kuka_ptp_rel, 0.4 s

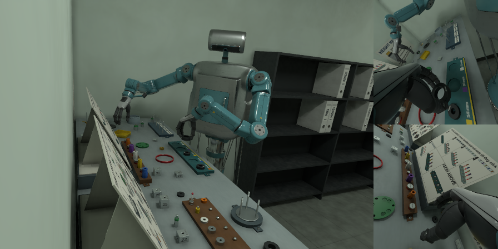R joints 26 60 -22 108 57 -64 13, 482 -353 127, 0 1 -100, 97 26 0, 72, tips 15 3 125, 24 90 126, 6 90 125. L joints 37 20 -49 116 55 -84 -18, 346 -2 107, 0 1 -100, -10 99 1, 45, tips 15 -14 125, 24 -74 126, 7 -74 125. Torso joints 399. Base. Camera 1375 740 514, -78 -57 -26, -61 79 10

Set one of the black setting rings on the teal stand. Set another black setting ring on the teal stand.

R: PTP_REL {A1 -2.49, A2 3.86, A3 4.69, A4 -10.11, A5 -0.28, A6 2.77, A7 4.16}
L: PTP_REL {A1 -2.19, A2 -4.07, A3 -5.77, A4 -4.82, A5 -3.83, A6 4.31, A7 -3.77}
L: GRIP(30.1)
